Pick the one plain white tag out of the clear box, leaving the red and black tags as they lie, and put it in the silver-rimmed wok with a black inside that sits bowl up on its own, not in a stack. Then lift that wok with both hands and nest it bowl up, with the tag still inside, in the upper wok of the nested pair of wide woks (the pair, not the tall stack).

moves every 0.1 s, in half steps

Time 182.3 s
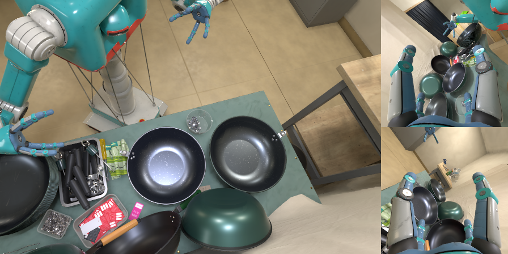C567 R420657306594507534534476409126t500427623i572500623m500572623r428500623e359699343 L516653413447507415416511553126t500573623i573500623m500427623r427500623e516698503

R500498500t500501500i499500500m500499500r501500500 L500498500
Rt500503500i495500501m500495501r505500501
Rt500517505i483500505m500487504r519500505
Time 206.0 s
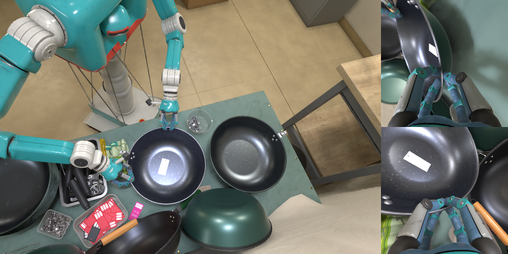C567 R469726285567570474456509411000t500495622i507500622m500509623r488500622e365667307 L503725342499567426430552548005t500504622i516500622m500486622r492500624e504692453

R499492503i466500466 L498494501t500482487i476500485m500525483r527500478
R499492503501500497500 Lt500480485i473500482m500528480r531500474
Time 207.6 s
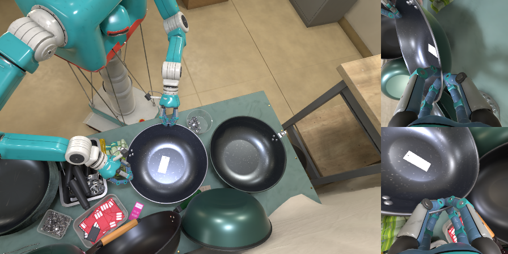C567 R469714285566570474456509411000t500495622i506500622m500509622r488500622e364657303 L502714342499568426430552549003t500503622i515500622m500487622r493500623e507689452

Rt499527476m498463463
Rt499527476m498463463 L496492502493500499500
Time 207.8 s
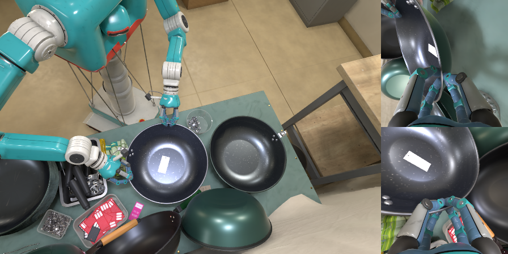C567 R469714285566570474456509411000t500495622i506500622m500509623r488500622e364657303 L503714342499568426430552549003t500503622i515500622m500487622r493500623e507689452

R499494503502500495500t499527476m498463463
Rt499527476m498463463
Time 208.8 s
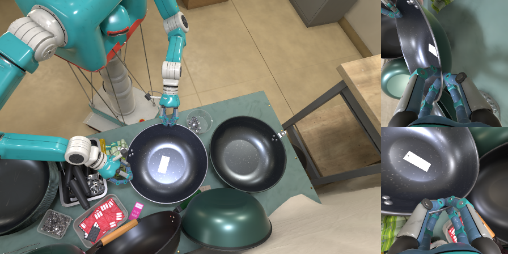C567 R469714285567570474456510411000t500495622i506500622m500509623r488500622e364657304 L502713342500567426430553548003t500503622i515500622m500487622r493500623e507690452

Rt499527476i467500467m498463463
R502486504t499527476m498463463 L499484503
R506472504t499527476m497463463 L503470503
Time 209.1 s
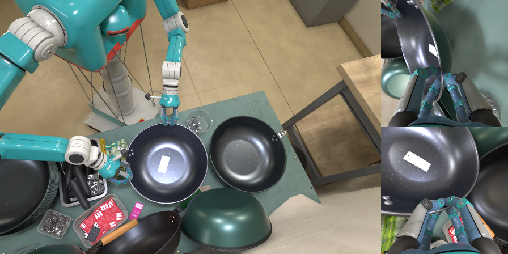C567 R469714286567570475456510411000t500495622i506500622m500509623r488500622e364656303 L502713342499567426430553548003t500503622i515500622m500487622r493500623e507690453

R515452504500498496500t499527476m497463463 L511452504
R520436506t498527476m497463463 L518436505496500500500e515484494
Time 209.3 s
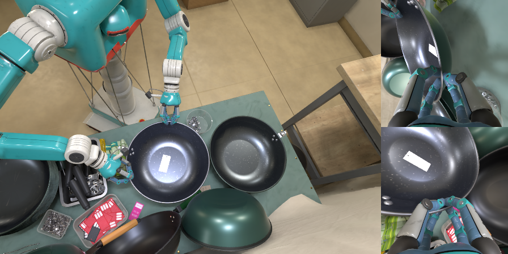C567 R471710286567570475456510411000t500495622i506500622m500509623r488500622e365654302 L504709342500567426430553548003t500503622i515500622m500487622r493500623e509688452

R532426508502498495500t498527476m497463463 L527426508496498500500
R544424511502498495500t498527476m497463463 L538422512t499473475m499536468
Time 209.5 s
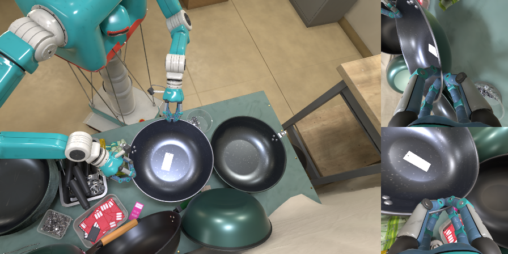C567 R474703286567570475457510410000t500495622i506500622m500508623r488500622e367650300 L506702343500568426429552548003t500503622i515500622m500487622r493500623e511686452

R562434516500496496500t498527476m497463463 L552432519493498499500
R575452521501496497500t498527476m497463463 L566452525494496501500e533484516
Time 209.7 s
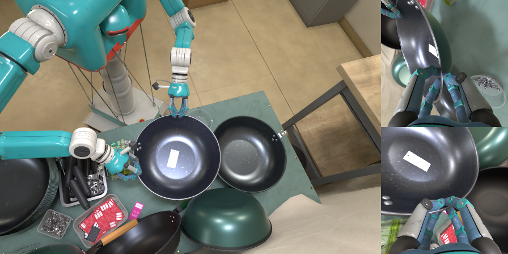C567 R478697287567570476457510410000t500495622i506500622m500509623r488500622e373648298 L510696344501567426429552547003t500503622i515500622m500487622r493500623e515682453

R585470524503496497500t498527476m497463463 L576470528496496500500e529490520
R587484525502496495500t498527476m497463463 L580484528496496500500e527492525
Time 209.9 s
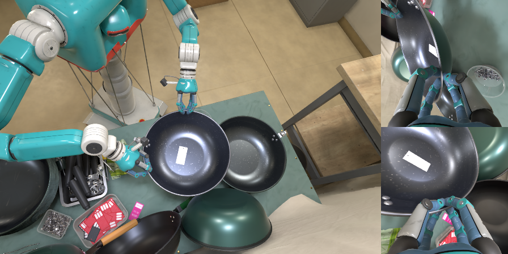C567 R489693290568570477459510409000t500495622i506500622m500508622r488500622e381653295 L520692348502567426428552546003t500503621i515500622m500487622r493500623e518681455

R588492527500496496500t498527476m497463463 L581492530493496499500e527494527
R589494528500494496500t498527476i467500468m497463463r538500464 L580494532493496499500t499473475i465500471m499536468e527494527
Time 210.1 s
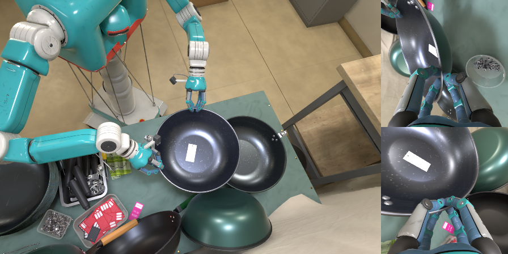C567 R499693292568570478461510409000t500495622i506500622m500508623r488500622e391659294 L529692350503567426427552544003t500503621i515500622m500487622r493500623e521680458

R589494528t498527476m497463463 L580492532496496500500t499473475m499536467e524492524
R588494527502496495500t498527476m497463463 L579492531496496500500t499473475m499536467e522490521
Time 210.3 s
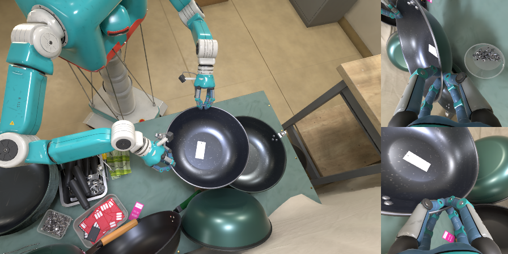C567 R509693295569570479462509408000t500495622i506500622m500508623r488500622e401663295 L538693354504568426426552543003t500503621i515500622m500487622r493500623e524679461

R588492527502496495500t498527476m497463463 L581492530493496499500t499473475m499536467e522490521
R588494527503496497500t498527476m497463463 L582494532493496499500t499473475m499536468e521490519
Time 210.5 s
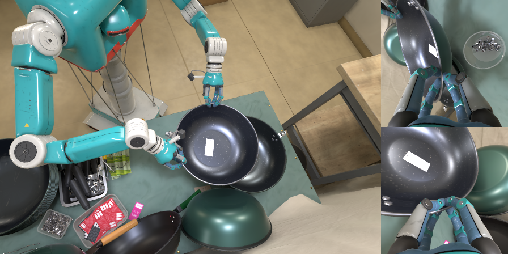C567 R519693298569570481464510407000t500495622i506500622m500508622r488500622e411666296 L546692357506567426426552542003t500503621i515500622m500487622r493500623e526678463

R588496527500496496500t498527476m497463463 L581496530t499473475m499536467e519486513
R589502522500496496500t498527476m497463463 L581500525495496498500t499473475m499536467e518484505
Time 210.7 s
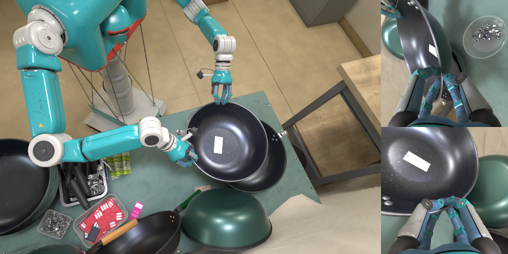C567 R529693300569570481465510407000t500495622i506500622m500508623r488500622e421668298 L555693360506567426425552541003t500503621i515500622m500487622r493500623e528676465

R579512511502496495500t498527476m497463463 L574510513t499473476m498536468
R565526499t498527476m497463463 L564524500t499473476m498536468
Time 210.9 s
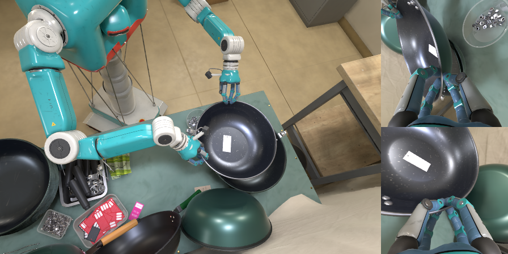C567 R538695302569570483467510406000t500495622i506500622m500508622r488500622e430669301 L564694361508567426425552540003t500503621i515500622m500487622r493500623e529674464

R547534492t498527476m497463463 L547532492t499473475m498536467
R532532493t498527476i468500469m497463463 L530532493t499473475m498536467
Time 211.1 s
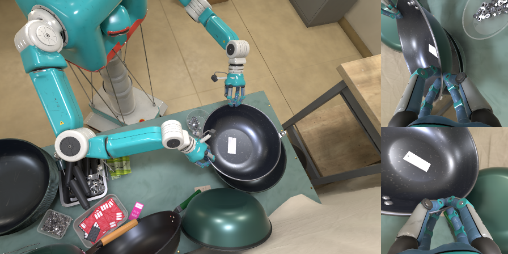C567 R544699301570570483467510406000t500495622i506500622m500508622r488500622e435670303 L570699360508567426425552540003t500503621i515500622m500487622r493500623e529671462

R518526496t498527476m497463463 L518526496t499473476m498536468
R510518498t498527476m497463463 L510514498t499473476m498536468
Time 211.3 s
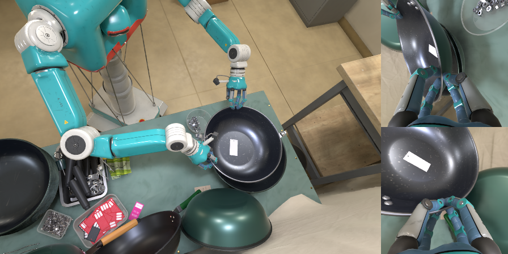C567 R546703300570570483467510406000t500495622i506500622m500508622r488500622e437671305 L572703360508567426425552540003t500503621i515500622m500487622r493500623e529671460

R504508498t498527476m497463463 L504506498496500500500t499473476m498536468
Rt498527476m497463463 Lt499473475m498536467
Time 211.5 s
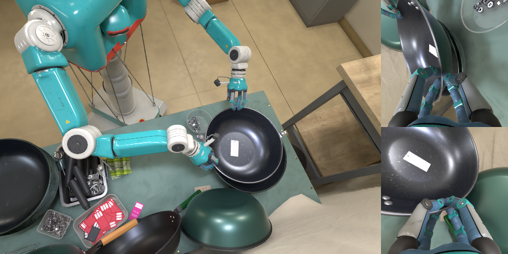C567 R547704300570569483467510406000t500495622i506500622m500508622r488500622e438672305 L573704359508567426425552539003t500503621i515500622m500487622r493500623e528670459

Rt498527476m496463463 Lt499473475m498536467
Rt498527476m496463463 Lt499473475m498536467
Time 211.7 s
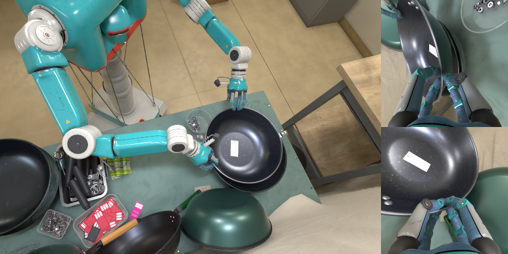C567 R547704300570569483467510406000t500495622i507500622m500508622r488500622e438672305 L573704359508567426424552539003t500503621i515500622m500487622r493500623e528670459

Rt498527476m496463463 Lt499473475m498536467
Rt498527476m496463463 Lt499473475m498536467
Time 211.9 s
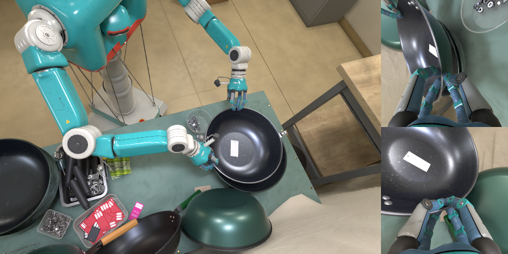C567 R547704300570569483467510406000t500495622i507500622m500508622r488500622e438672305 L573704359508567426424552539003t500503621i515500622m500487622r493500623e528670459

Rt498527476m496463463 L496496502500500500500t500485489i480500488m499521486r523500483
Rt498527476m496463463 Lt500500501i499500500m500501500r501500500
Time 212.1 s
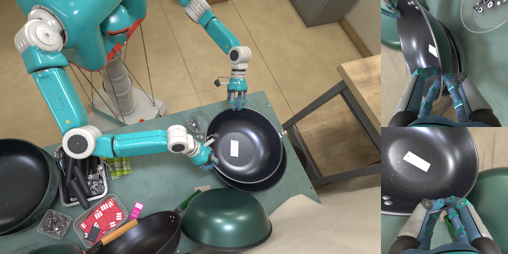C567 R547704300570569483467510406000t500495622i507500622m500508622r488500622e438672305 L573704359508568427424552540003t500503621i515500622m500487622r493500623e528670458

Rt498527476m496463463 L495492504t500502500i501500500m500499500r499500500
R495494502t498527476i468499470m496463463 L493490505t500503500i503500500m500498500r497500500
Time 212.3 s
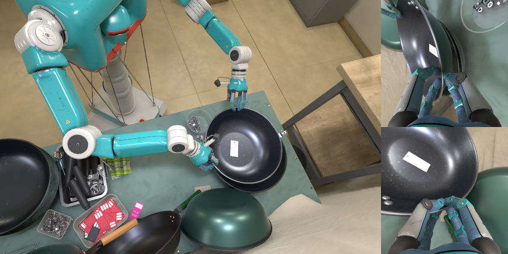C567 R547705300570570483467510406000t500495622i507500622m500508623r488500622e438672305 L573703359508568427424552540007t500505623i517500623m500485623r491500624e528670458

R495492502t498527476m496463463 L495488513t500503499i503500499m500497499r497500499
Rt498527476m496463463 L494482522t500511499i507500499m500493499r491500499
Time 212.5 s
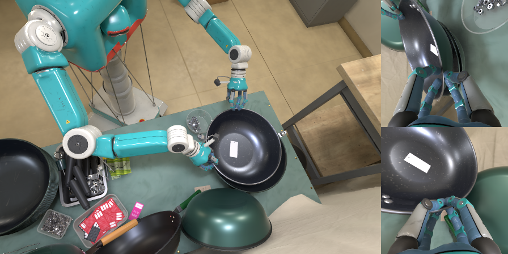C567 R547705300569570483467510406001t500494623i507500622m500509623r488500622e438672305 L573702360508567426424552540010t500507622i518500623m500484623r489500624e529670460

R500494500t498528475m496463463 L493474534t500520500i516500500m500484500r483500499
R504500498t498529475i467499469m496463463r538499464 L484466549t500526501i523500501m500477501r476500500e509526551
